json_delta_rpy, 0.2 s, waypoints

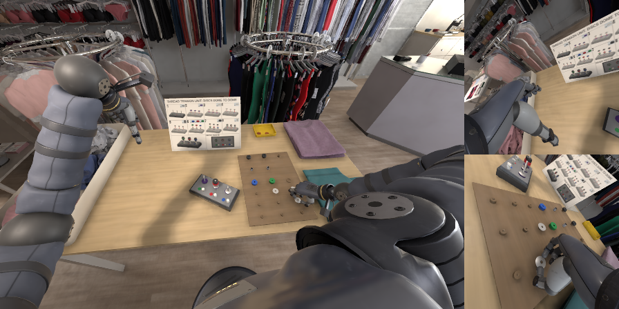R 265 -460 11, 3 1 -100, 95 30 3, 11, tips 17 29 106, 18 64 108, 6 45 65, -10 42 58, -22 41 52. L 609 47 377, 0 0 -100, -100 0 0, 96, tips 15 12 123, 21 -106 124, 4 -106 125, -13 -107 122, -28 -104 102. Base. Camera 120 -38 687, 59 -32 -74, -47 -88 0

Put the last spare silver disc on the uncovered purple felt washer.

{"right": {"position": {"x": 0.1, "y": -0.2, "z": 2.8}, "grip": 0.00, "thumb": {"thumb_x": 0.1, "thumb_y": 2.7, "thumb_z": -1.3}, "index": {"index_x": 0.3, "index_y": -3.9, "index_z": -1.5}, "middle": {"middle_x": 0.0, "middle_y": 0.1, "middle_z": 0.0}, "ring": {"ring_x": -0.2, "ring_y": 0.2, "ring_z": -0.1}, "little": {"little_x": 0.4, "little_y": 0.0, "little_z": -0.1}}, "left": {"position": {"x": 0.0, "y": 0.0, "z": 0.1}}}
